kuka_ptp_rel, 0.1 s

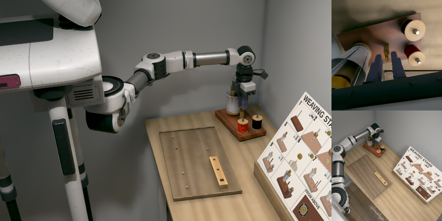R joints -60 91 90 68 89 91 164, 813 279 949, 0 0 -100, 14 -99 0, 20. Torso joints 678. Base. Camera 208 -1185 1857, 16 85 -51, 98 -21 -4

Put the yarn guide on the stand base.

PTP_REL {A1 0.25, A2 0.96, A3 -0.63, A4 -0.51, A5 -0.62, A6 0.98, A7 0.20}
